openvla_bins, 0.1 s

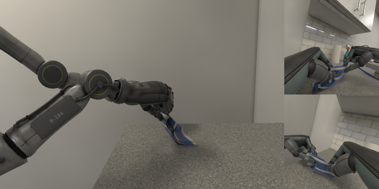R 65 60 743, 42 70 57, 86 -51 1, 0, tips 18 45 149, 20 62 150, 8 54 74, -12 51 66, -26 50 60. L 71 52 824, 12 64 -76, -81 51 30, 0, tips 18 -45 149, 20 -62 150, 7 -53 75, -12 -51 67, -26 -50 61. Camera 309, -5 -98 -20

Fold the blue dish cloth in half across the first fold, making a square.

127 129 128 128 129 127 0 128 128 128 128 128 128 128 128 128 128 128 128 128 128 128 127 129 128 128 129 127 1 128 128 128 128 128 128 128 128 128 128 128 128 128 128 128
